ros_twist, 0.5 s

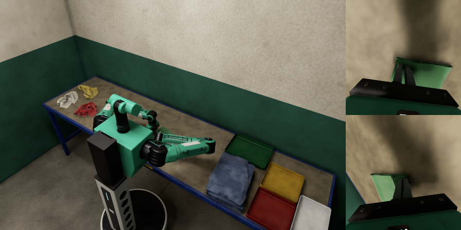R 414 -86 29, 47 -9 -88, -86 17 -48, 3. L 479 125 24, 2 0 -100, 98 -20 2, 8. Base. Camera -679 -877 1470, 64 44 -63, 57 -82 0

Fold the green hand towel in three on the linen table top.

right_twist: {linear: {x: 0.000, y: 0.000, z: 0.000}, angular: {x: 0.00, y: 0.00, z: 0.00}}
right_gripper: {position: 0.006}
left_twist: {linear: {x: 0.001, y: 0.001, z: 0.000}, angular: {x: 0.00, y: 0.00, z: 0.00}}
left_gripper: {position: 0.007}
cmd_vel: {linear: {x: 0.000, y: 0.000}, angular: {z: 0.000}}
